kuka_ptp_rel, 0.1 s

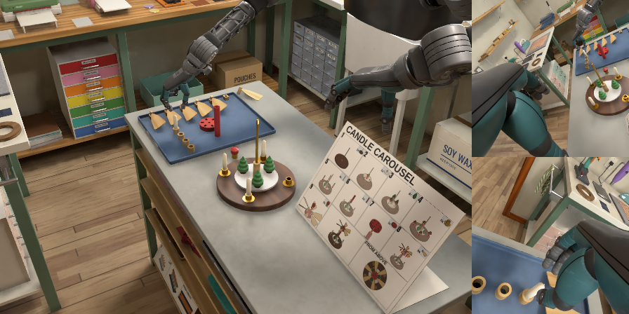R joints 7 58 -34 92 22 -41 55, 511 -439 120, 3 0 -100, 97 -26 3, 29, tips 15 25 124, 24 68 125, 6 68 125, -10 40 66. L joints 43 103 -48 120 137 -53 -62, 400 344 460, 7 -16 -98, -40 90 -18, 96, tips 15 12 123, 21 -106 124, 4 -106 125, -13 -107 122. Torso joints 687. Base. Camera 1013 968 956, -38 -72 -58, -88 47 -1

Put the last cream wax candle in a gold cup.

R: PTP_REL {A1 0.09, A2 -0.57, A3 -0.15, A4 -1.05, A5 -0.21, A6 0.67, A7 -0.29}
R: GRIP(28.6)
